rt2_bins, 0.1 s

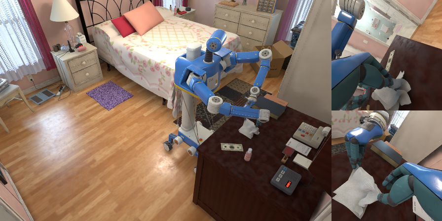R 630 -92 948, -15 1 -99, -2 100 1, 24, tips 15 28 124, 21 67 125, 4 66 125. L 514 -58 917, 31 -25 -92, 2 97 -25, 0, tips 13 -40 125, 16 -53 126, 6 -45 63. Base. Camera 1011 -1387 2121, -55 51 -66, 69 72 -2

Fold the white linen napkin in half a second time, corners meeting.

0 123 122 128 136 125 122 190 128 128 128 128 128 128 128 128 128 128 128 128 128 128 128 255 128 128 128 128 128 128 128 128 128 128 128 128
